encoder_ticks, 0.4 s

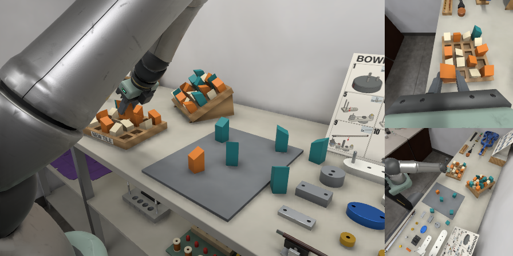R joints 85 48 62 111 -4 25 -68, 538 -231 136, 57 34 -75, 52 -86 1, 31. Torso joints 545. Base. Camera -256 -128 406, 85 -34 -41, -38 -92 -4
3015,2591,2750,3308,1997,2331,1279,31,545,0,0,2048

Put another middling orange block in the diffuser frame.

3002,2629,2755,3300,2000,2304,1274,0,545,0,0,2048
